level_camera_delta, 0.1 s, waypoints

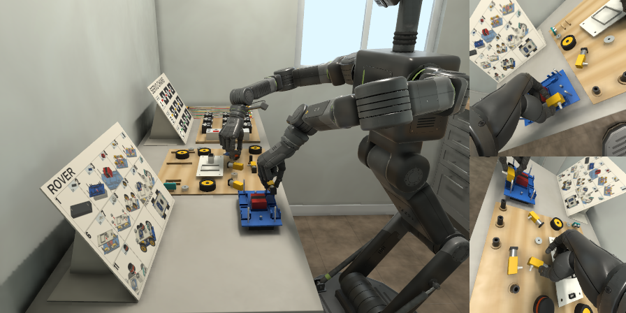R 4 485 1217, 7 100 -2, -46 1 -89, 19, tips 15 23 125, 15 70 126, 6 44 75, -10 40 67, -21 39 59. L 108 472 943, 7 100 -1, 99 -6 10, 7, tips 15 -31 124, 15 -60 126, 7 -45 63, -10 -42 56, -22 -42 51. Base. Camera 551, 0 38 93, 100 0 0

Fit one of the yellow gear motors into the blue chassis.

R497509508501493507499t500500499i500500500m500500500r500500500l500500500 L501506500501507507493t501490497i502510497m500501500r500501500l501501500 B500500500
